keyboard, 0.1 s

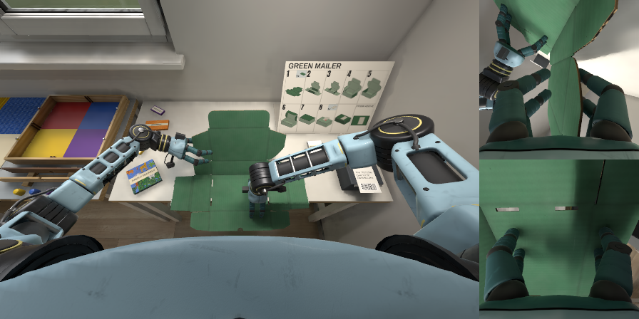R 62 678 190, 0 100 2, 0 2 -100, 112, tips 18 -66 131, 19 66 131, -19 67 131, -19 -66 131. L -120 573 327, 89 46 -1, -25 49 84, 33, tips 19 29 130, 19 -20 129, -19 -20 129, -19 24 129. Base. Head 0 62. Camera 1472, 0 88 47, 100 0 0

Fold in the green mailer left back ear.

R> middle 0 -1 1 L> a2 r1 s13 i4 e4 j1 x5 index 0 -1 0 middle 0 -1 0 ring 0 1 1
